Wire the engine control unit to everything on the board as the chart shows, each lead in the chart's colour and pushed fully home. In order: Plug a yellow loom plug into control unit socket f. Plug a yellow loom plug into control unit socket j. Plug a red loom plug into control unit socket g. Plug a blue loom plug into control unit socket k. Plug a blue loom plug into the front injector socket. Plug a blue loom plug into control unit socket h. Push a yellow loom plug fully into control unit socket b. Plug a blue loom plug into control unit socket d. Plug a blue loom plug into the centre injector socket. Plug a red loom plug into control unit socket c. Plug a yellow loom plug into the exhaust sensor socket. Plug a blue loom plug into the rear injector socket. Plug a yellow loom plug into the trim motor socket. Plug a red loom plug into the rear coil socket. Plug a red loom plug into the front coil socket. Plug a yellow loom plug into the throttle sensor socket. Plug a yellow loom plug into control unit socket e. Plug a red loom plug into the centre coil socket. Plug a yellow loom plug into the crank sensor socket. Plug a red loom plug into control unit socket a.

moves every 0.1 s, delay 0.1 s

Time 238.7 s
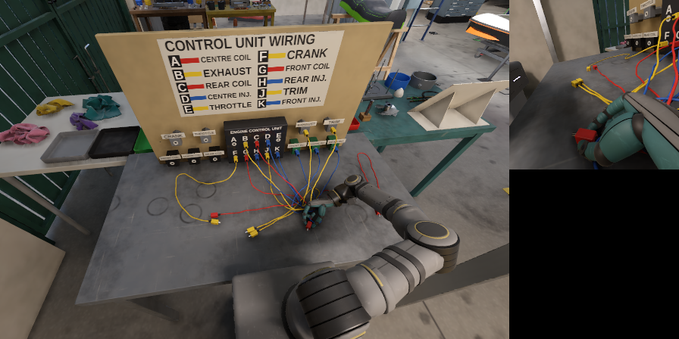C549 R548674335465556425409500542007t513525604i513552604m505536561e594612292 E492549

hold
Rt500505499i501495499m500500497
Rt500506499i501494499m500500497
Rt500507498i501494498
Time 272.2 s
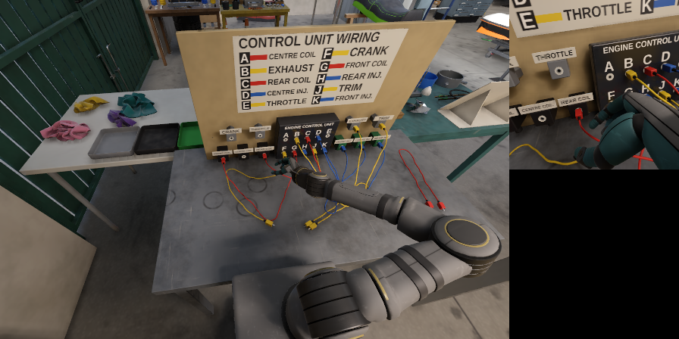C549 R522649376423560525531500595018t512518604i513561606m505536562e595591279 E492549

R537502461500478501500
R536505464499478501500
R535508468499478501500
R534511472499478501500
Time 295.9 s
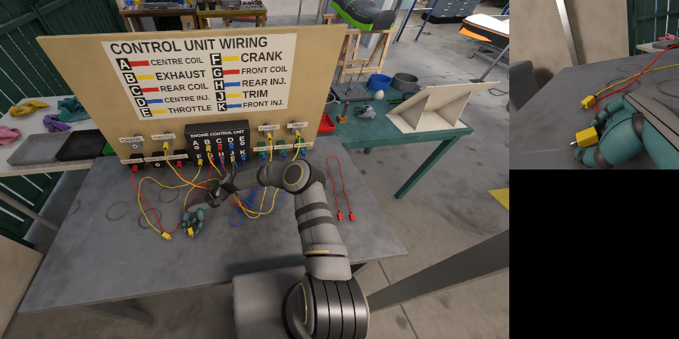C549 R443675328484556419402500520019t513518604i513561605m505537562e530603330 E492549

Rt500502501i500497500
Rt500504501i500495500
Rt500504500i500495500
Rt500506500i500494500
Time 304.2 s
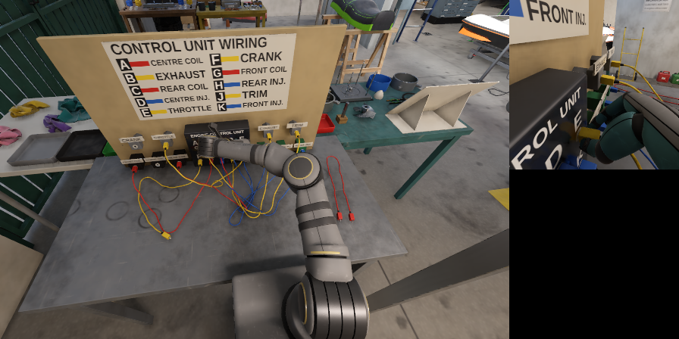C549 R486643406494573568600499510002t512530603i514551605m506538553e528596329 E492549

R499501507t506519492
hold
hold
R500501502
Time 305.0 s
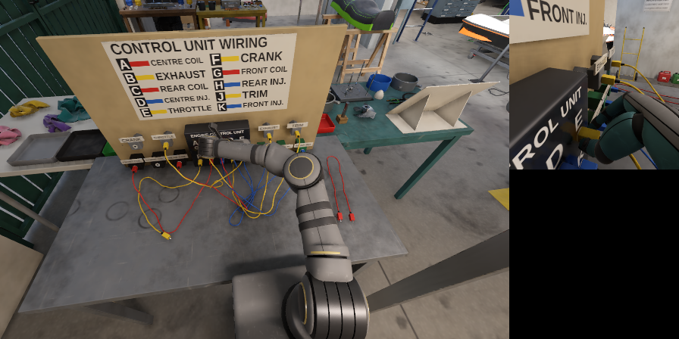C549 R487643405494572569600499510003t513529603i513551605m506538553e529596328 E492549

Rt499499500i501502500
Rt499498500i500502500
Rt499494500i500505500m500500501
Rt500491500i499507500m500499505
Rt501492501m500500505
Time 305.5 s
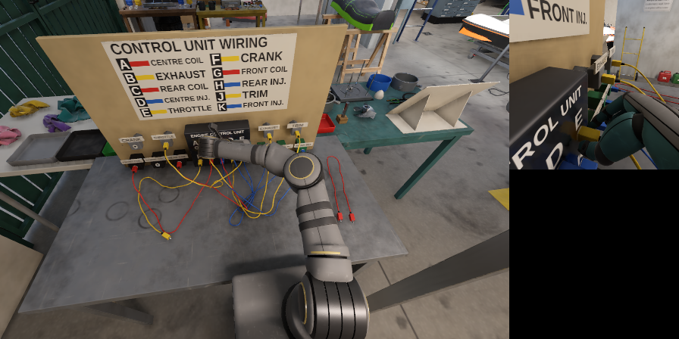C549 R487643405494572569599499510008t511526604i514555605m505538553e529596328 E492549

Rm500500505
Rm500500505
hold
hold
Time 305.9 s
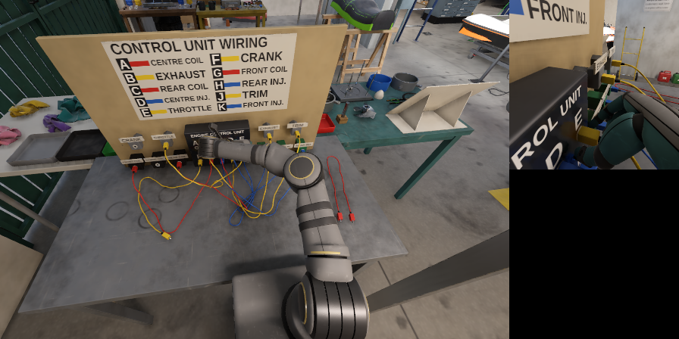C549 R487643405494572569599499510019t512518605i513561605m505537560e529596328 E492549

Rm500500501
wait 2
R501492493501500500500
R503484484
R505475470502500501500
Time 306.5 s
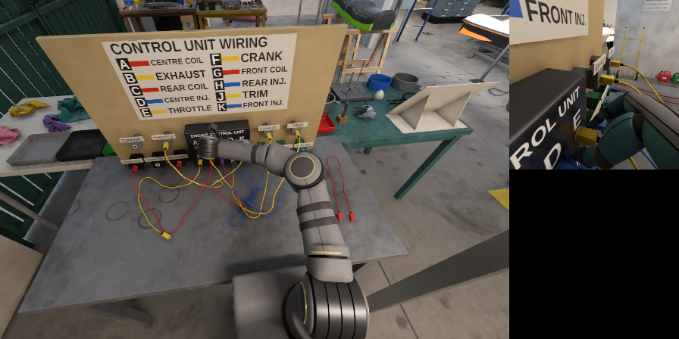C549 R487642404494572569599499510019t512518605i513561605m505537562e530596328 E492549

R508472460502500501500
R516478455503497501500e531467485
R527487456502493500500
R543493469502488500500
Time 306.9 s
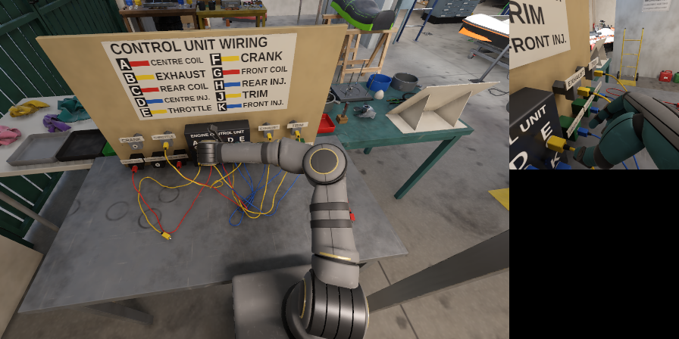C549 R490633390491569571599500513019t512518605i513561605m505537562e538586325 E492549

R554495484501484500500
R561495499501482501500e568483459
R561496507501482501500e565491455
R561496513502484501500e558498454
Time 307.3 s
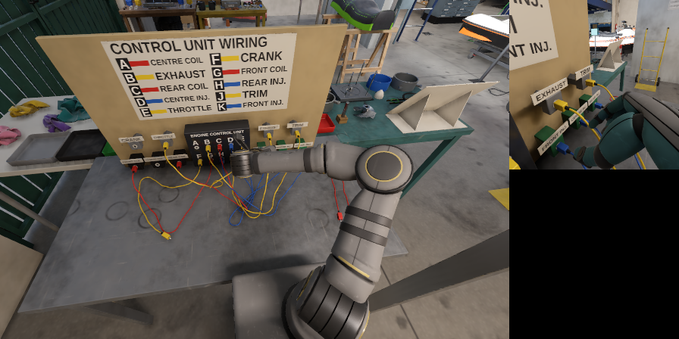C549 R509631384476568570595500532019t512518605i513561605m505537562e560576313 E492549

R560497516502485501500e549503454
R560498514502485501500e544507453
R561501510502485501500e539510451
R560504500503486501500e534511448
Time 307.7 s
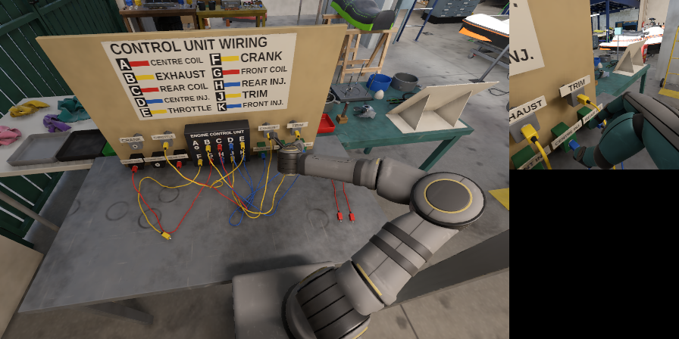C549 R530630389462566565586500550019t512518605i513561605m505537562e579577296 E492549

R559507491503486501500e528512445
R556510480502487502500e523512442
R553514472502488502500
R550516468502489502500
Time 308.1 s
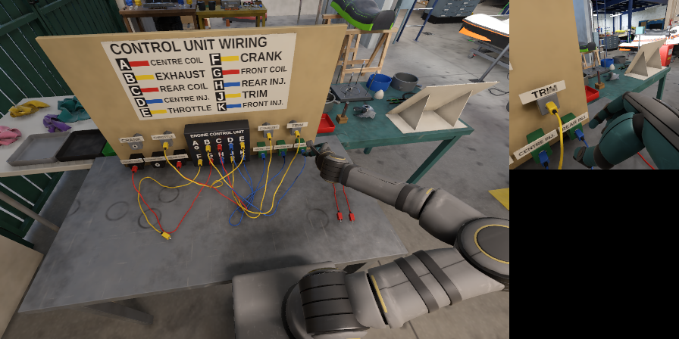C549 R551633385450563559576500565019t512518605i513561605m505537562e590581276 E492549

R548516466502488502500
R546516466501488502500
R545518465501487502500
R541519462501486502500
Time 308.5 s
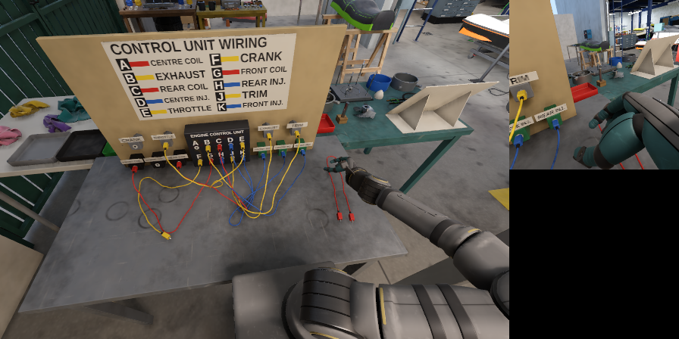C549 R568639372441561552566499575019t512518605i513561605m505537562e592582258 E492549

R538520459501485502500
R532520459501485502500
R526520461501486502500
R519517469500489502500
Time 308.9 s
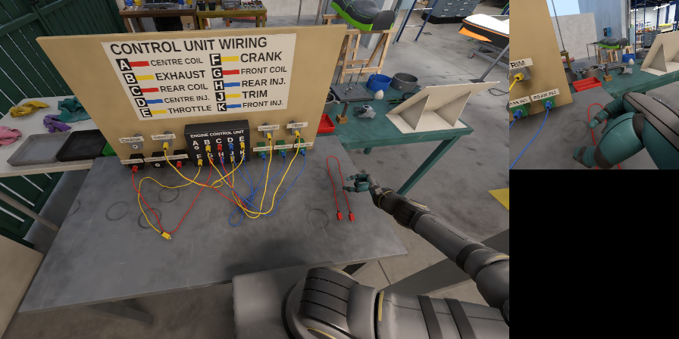C549 R583647355430558541549499587019t512518605i513561605m505537562e589580249 E492549

R513512478500491502500
R506507489
R502503496
hold
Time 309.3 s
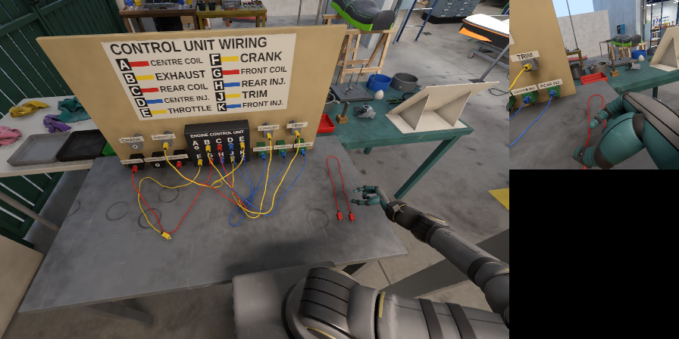C549 R586650349426557535543500590019t512518605i513561605m505537562e589581248 E492549

hold
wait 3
R499500502
hold
hold
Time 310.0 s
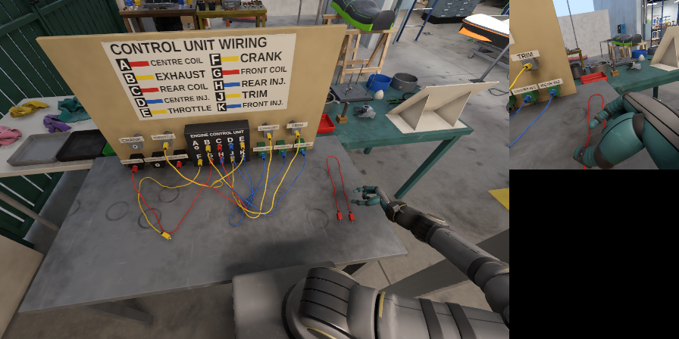C549 R586651349426557535542500591019t512518605i513561605m505537562e589581248 E492549

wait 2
R500499502501499500500
R502497506502496500500
R504495510504492500500
R506493514506488499500e508507520
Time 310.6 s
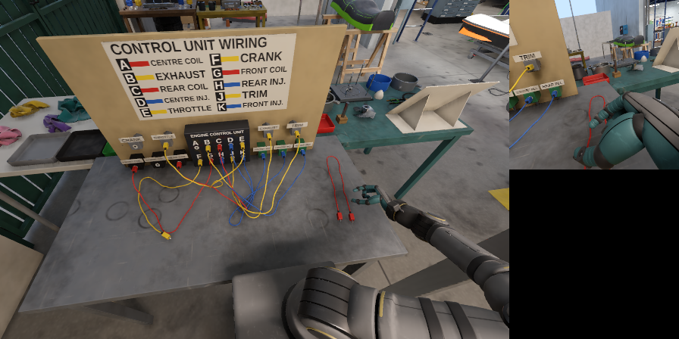C549 R587650351424556533538498592019t512518605i513561605m505537562e590583250 E492549

R507492516507484499500e510510525
R507492518507480498500
R506495517507476498500
R505498515506473498500
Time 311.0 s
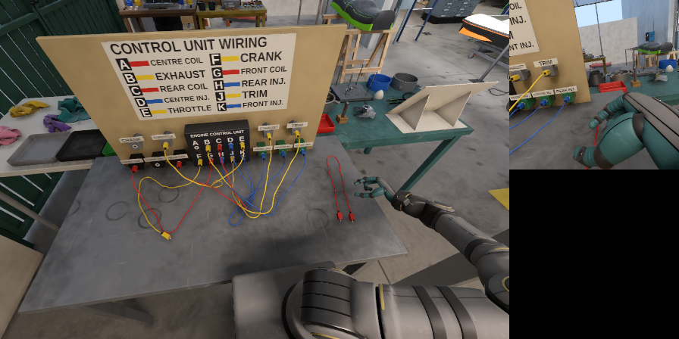C549 R589647355419555521519490598019t512518605i513561605m505537562e593586257 E492549

R503502511504471498500
R501505507501470497500
R500508503498470497500
R499509499496471497500
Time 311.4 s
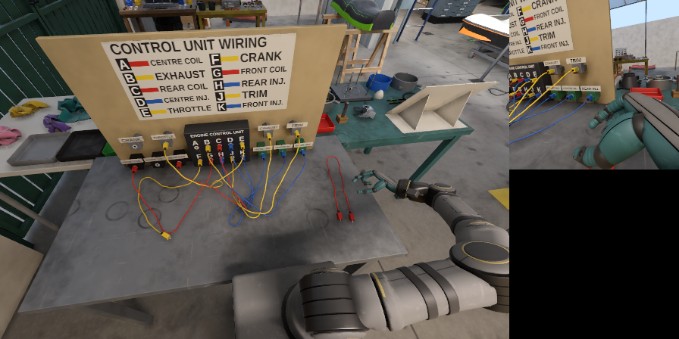C549 R590648358418557493482485597019t512518605i513561605m505537562e596595273 E492549

R499508496494472497500
R498506494493475497500
R498504494493478497500
R498503494493482497500
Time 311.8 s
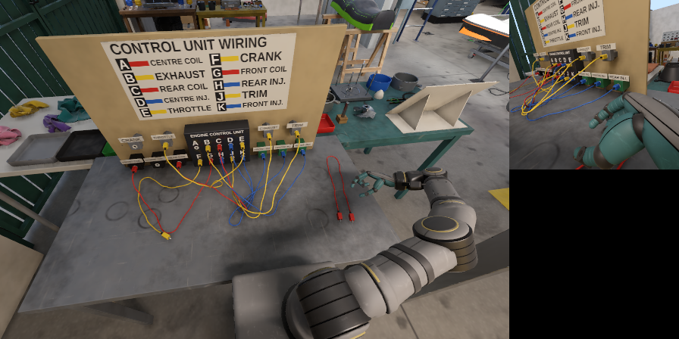C549 R590651355428558463450493586019t512518605i513561605m505537562e594603290 E492549

R498501495494486498500
R498500497496491499500
hold
hold
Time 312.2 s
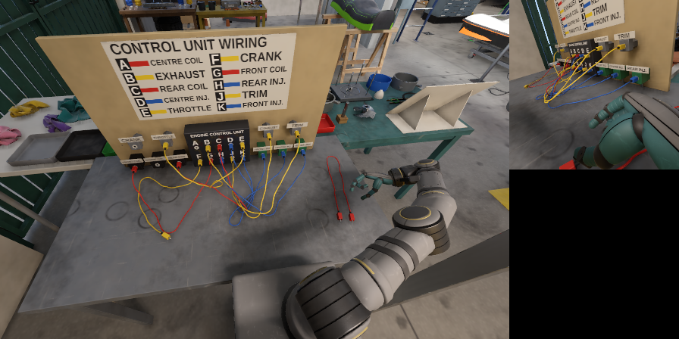C549 R590651353436557448436500577019t512518605i513561605m505537562e590608299 E492549

hold
hold
hold
R500499499
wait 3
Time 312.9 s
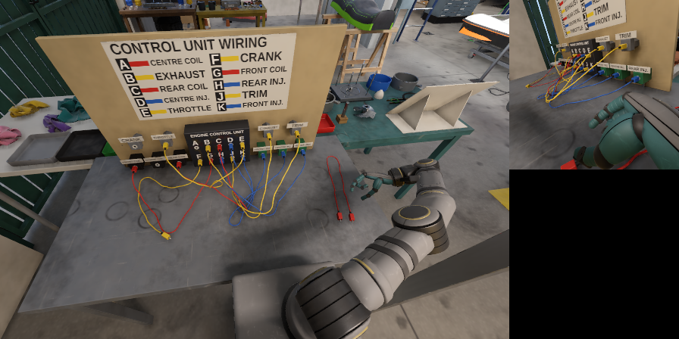C549 R590651352437557447436500577019t512518605i513561605m505537562e590608299 E492549

R499501500
R499509500
R499519500
R499530500
R500536500
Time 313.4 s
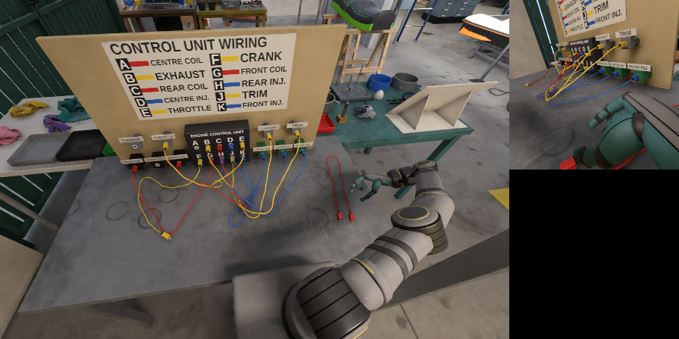C549 R590654352436557447436500577019t512518605i513561605m505537562e589610300 E492549

R500533500
R500526501
R500514500
R499506500
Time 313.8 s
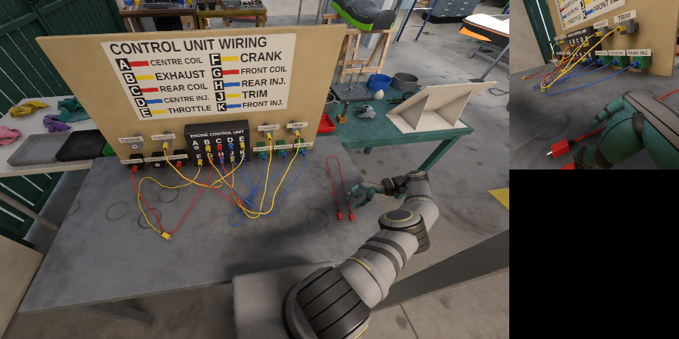C549 R590666352436556447436500577019t512518605i513561605m505537562e587619303 E492549

hold
hold
hold
R492502496500496500500
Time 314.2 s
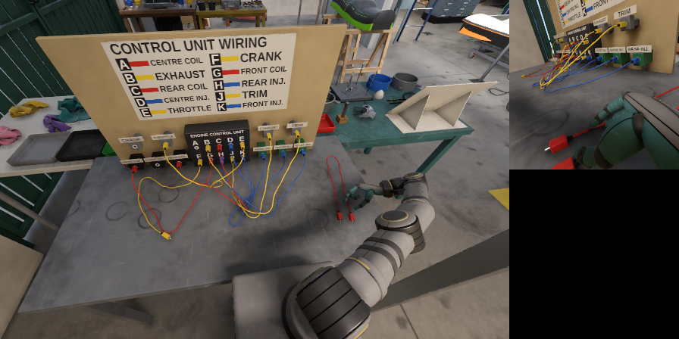C549 R589668352437557447436500577019t512518605i513561605m505537562e587620303 E492549

R484505490500492500500
R475510484500488499500
R472513482500488499500t500503500i499498500
R477515485500491500500i500498500
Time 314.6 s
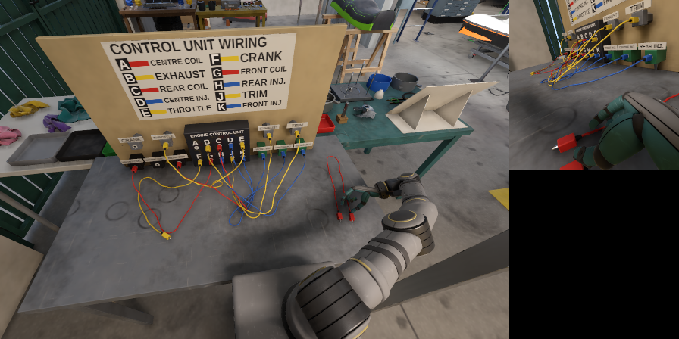C549 R585670349441557442430500571019t512518605i513561605m505537562e589616301 E492549

R485514489500495500500t501509498i501492498m500500499
R493509494t500501500i500499500m500500501
Rt500506499i500494499m500500499
Rt500497501i499502501m500500501
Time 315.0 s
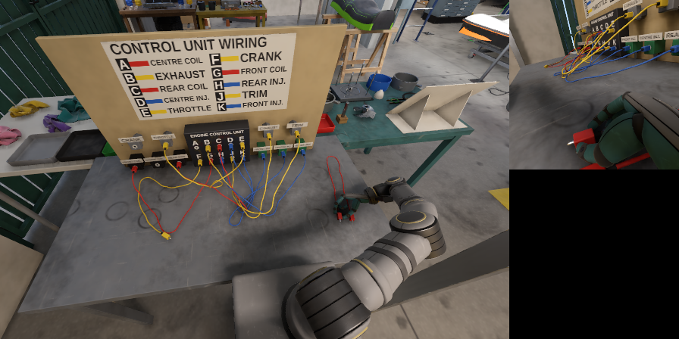C549 R578675344447557437424500565010t513524604i514556604m506537561e590613298 E492549

Rt500502500i500498500
R499500501t501507498i501493498m500500498
Rt501512497i502489497
Rt500509498i501492498m500500497
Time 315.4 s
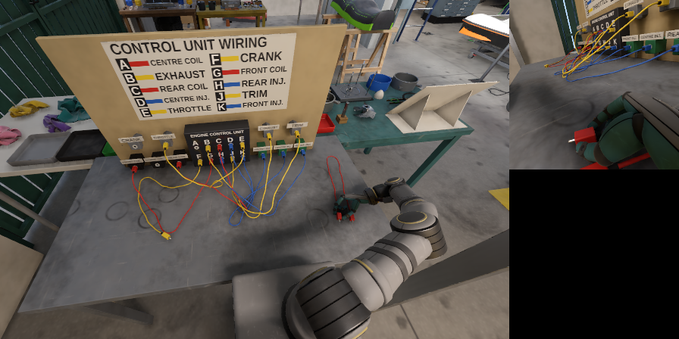C549 R578675344447557438424500565008t513525604i513555605m506537562e590613298 E492549

Rt500504499i500497499m500500497
Rt500504499i500497499
Rt500504499i500496499m500500497
hold
